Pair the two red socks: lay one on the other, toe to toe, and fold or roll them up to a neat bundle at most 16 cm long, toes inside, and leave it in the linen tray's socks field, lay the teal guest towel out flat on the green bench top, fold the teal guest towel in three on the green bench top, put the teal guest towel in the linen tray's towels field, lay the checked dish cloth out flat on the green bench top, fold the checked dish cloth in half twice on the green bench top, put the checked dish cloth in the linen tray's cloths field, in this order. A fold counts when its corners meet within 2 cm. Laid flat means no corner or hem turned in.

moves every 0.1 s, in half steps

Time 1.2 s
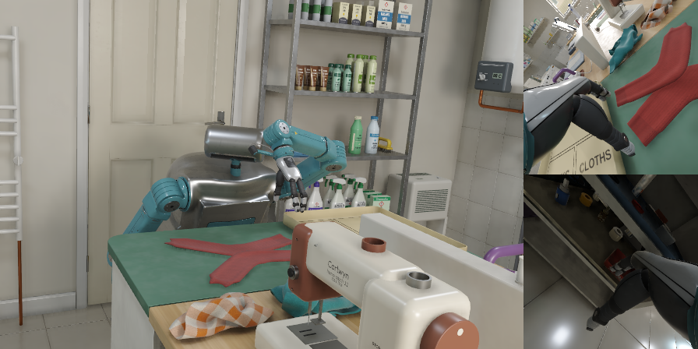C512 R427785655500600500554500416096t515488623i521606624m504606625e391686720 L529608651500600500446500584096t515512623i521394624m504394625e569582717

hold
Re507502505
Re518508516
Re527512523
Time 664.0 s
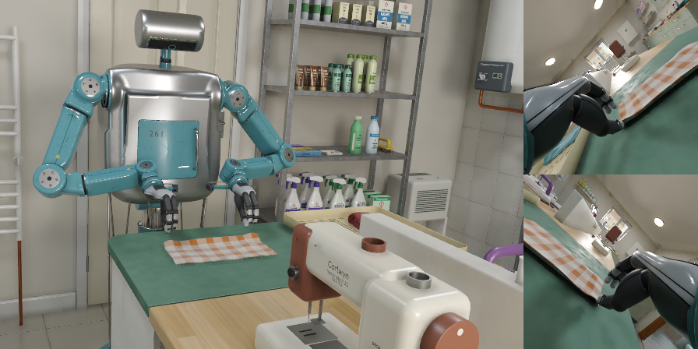C512 R445624626524586455541449424026t515526624i521567625m504567625e353603646 L501625654522586454465551579026t515474625i521432625m505433625e527592755

R500466496515474511500 L508466488518526504500
R500464496514472513500 L510464485518526504500
R501464494514472513500 L511462481518526504500
R503464490515472511500 L510464478520526505500
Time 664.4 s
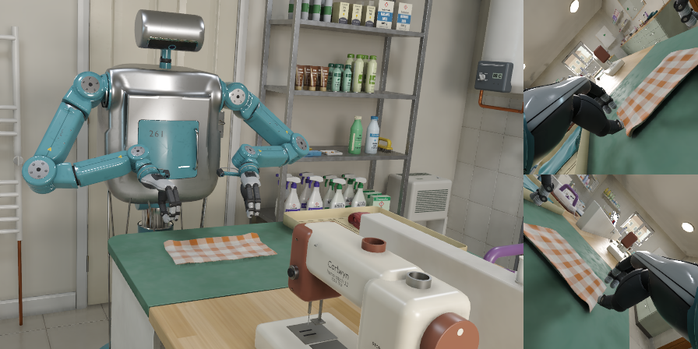C512 R445617625523592469560461430026t515526624i521567625m504567625e350596637 L503617652512592463480539590026t515474625i521432625m505433625e538582749

R504468491516472512500 L511466477520526505500
R506472492515472514500 L510472474517526506500
R506480492514472513500e497452454 L510480474517528506500
R506486492515472511500 L512488475520528505500
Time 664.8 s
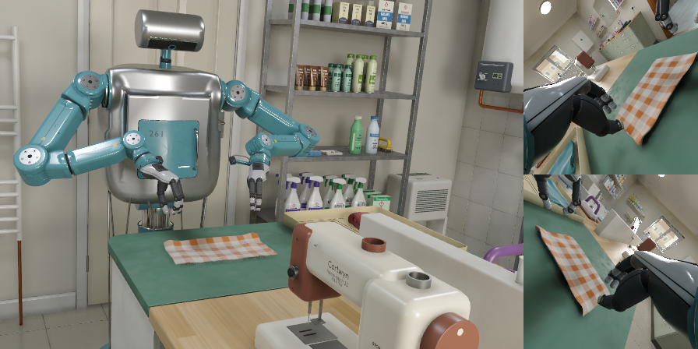C512 R446611624519597483577474441026t515526624i521567625m504567625e349586627 L505611647503597475498525597026t515474625i521432625m505433625e546572742

R506492492510470511500 L510494474516528503500
R508496493506470510500 L508496475512530499500
R508500493502470510500 L506498474508530497500
R510500494502468510500 L507500472508530497500
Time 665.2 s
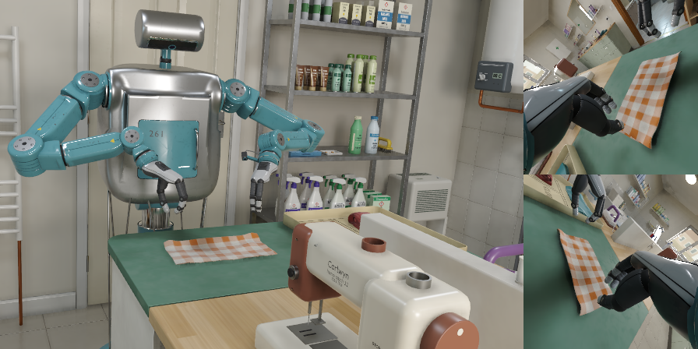C512 R447610623514599492589484458026t515526624i521567625m504567625e348579621 L506610641499599484519516597026t515474625i521432625m505433625e549568735

R512500494503468508500 L506502469510530498500
R512500494503470508500 L502502468510530498500
R513502495503470508500 L500502467508532497500
R518506495503470508500 L500502467508532497500
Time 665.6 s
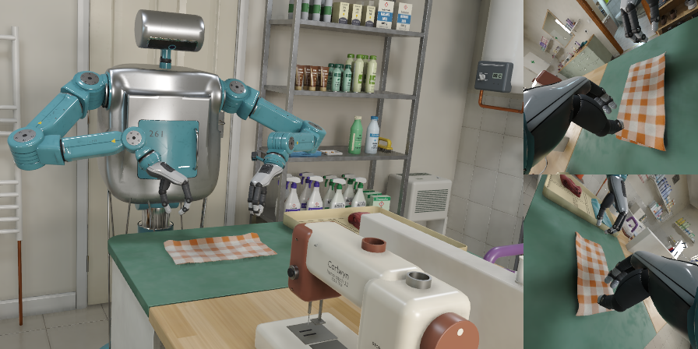C512 R450611622509600496598490480026t515526624i521567625m504567625e350573617 L507611635498600491541509591026t515474625i521432625m505433625e549568726

R520508496502470510500 L500504467509530495500
R517508497502468510500 L499506464509530495500
R517508497502468510500 L500508462508532497500
R517508497503472508500 L500508462508530497500
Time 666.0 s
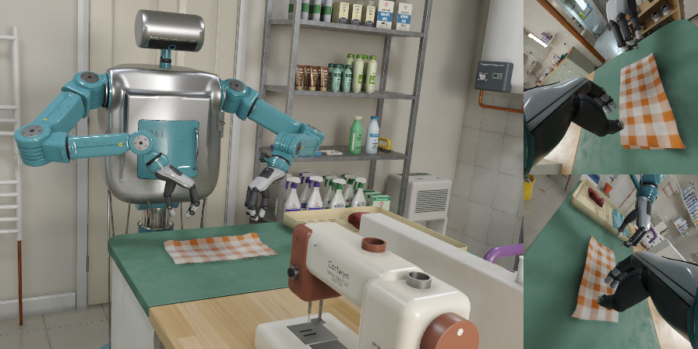C512 R453612621502600499600498503026t515526624i521567625m504567625e357570614 L507612627499600498561502579026t515474625i521432625m505433625e546568713

R512504497502482505500 L500506476505518498500
L500502491
hold
R499500502
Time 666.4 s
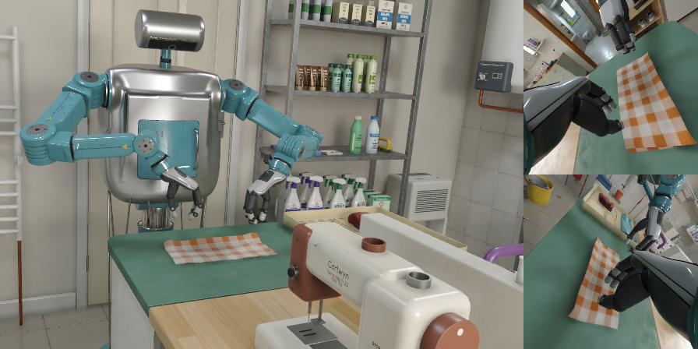C512 R455613621500600500599500511026t515526624i521567625m504567625e360569613 L507613624500600501567499574026t515474625i521432625m505433625e544569708

R504502502t500498500i500503500m500503500 L496500498498500499500t500502500i500499500m500498500e503494499
R519504511500494500500t500493500i500508500m500508500 L485504489498508499500t500507500i500493500m500493500
R536508522500488500500 L475508479500514500500t500508500i500492500m500492500
R544512523500486500500t500494500 L470512475500516500500
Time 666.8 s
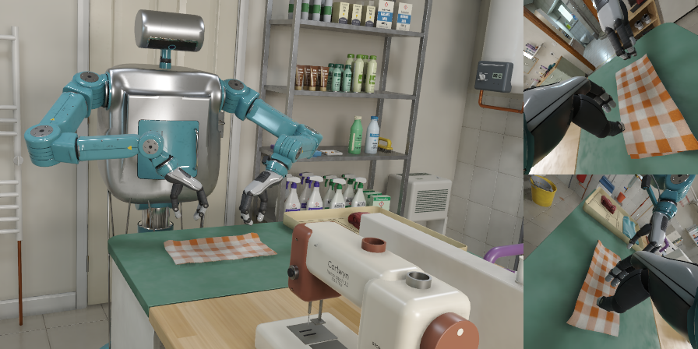C512 R459614623500600500599500516037t515521624i521573625m504573625e364570613 L504614622500600500571500570036t515479625i521427625m505427625e543569705

R544514523500486500500e547502500 L469514476500518500500
R542514523500486500500 L468516478500518500500
R539514521500486500500 L470520479498518499500
R534516521501486498500 L474522481498518499500
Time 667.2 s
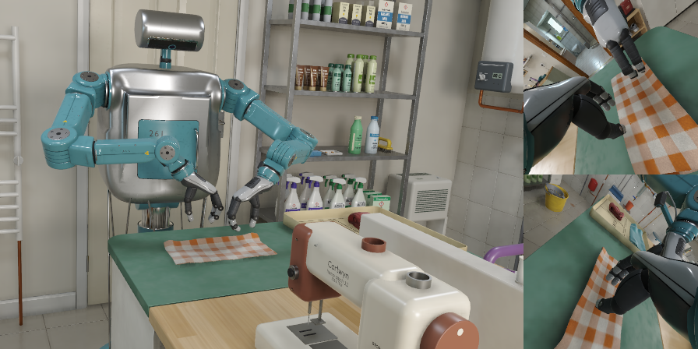C512 R468617628499600500597500526042t515518624i521575625m504575625e374571613 L497617617500600500580500560042t515481625i521424625m505425625e538571697

R533520520499486497500 L476522484500518500500
R529522518498484499500 L479522488500516500500
R525524517500486500500 L481526489498516499500
R523528513500490500500 L483530490498514499500
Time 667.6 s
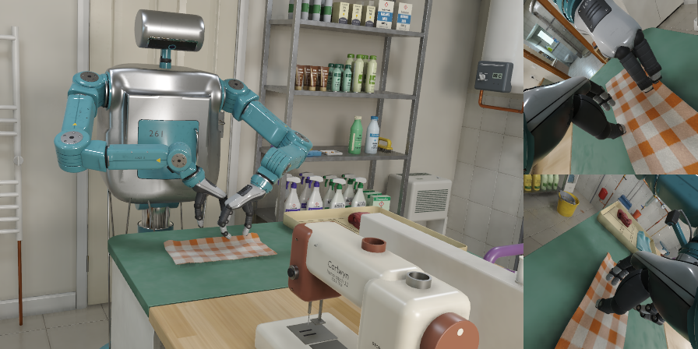C512 R474622632500600500593500536042t515518624i521575625m504575625e382573615 L493622614501600499587500549042t515482625i521424625m505425625e533573692

R520532510500492500500 L483532490500510500500
R516536508500494500500 L485536490500508500500
R514538507500496500500 L486538491500508500500
R507526503 L492524494
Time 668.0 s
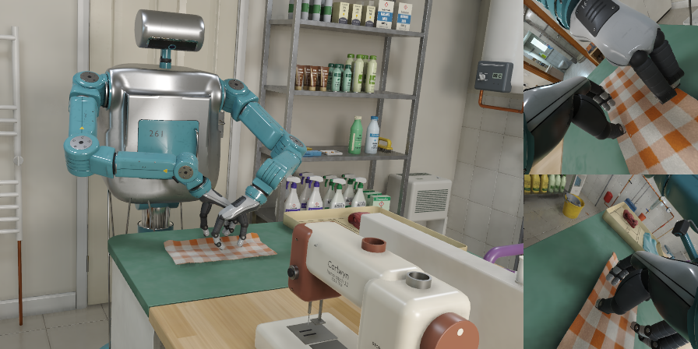C512 R478629633500600500591500541042t515518624i521575625m504575625e386576618 L489630612500600499590500543042t515482625i521424625m505425625e528576688

L498508499500502500500
R500500500
L500500500
L500502500
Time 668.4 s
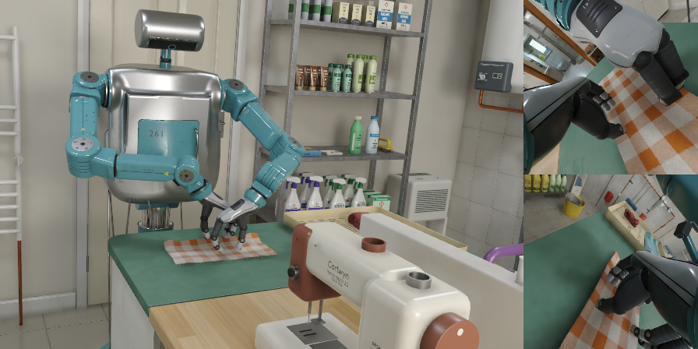C512 R478630634500600500591500541042t515518624i521575625m504575625e387577618 L489631612500600499591500542042t515482625i521424625m505425625e528576688

R499506502 L497508501
R501514503 L496512503
R501518503500498500500 L496514505
R501516503 L498512504
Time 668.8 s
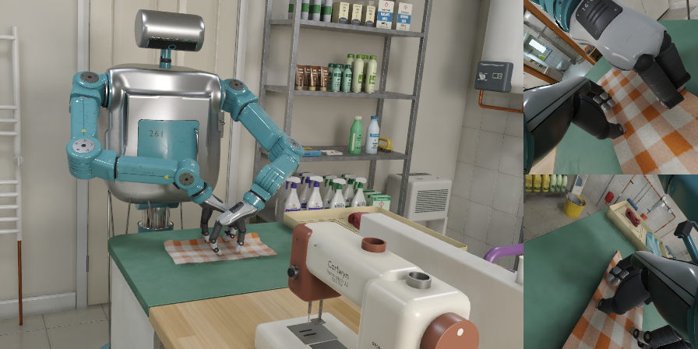C512 R479633634500600500591500542042t515518624i521575625m504575625e387578619 L488634613500600499591500542042t515482625i521424625m505425625e527577688

R501510503
L499502502
hold
hold
R500502500
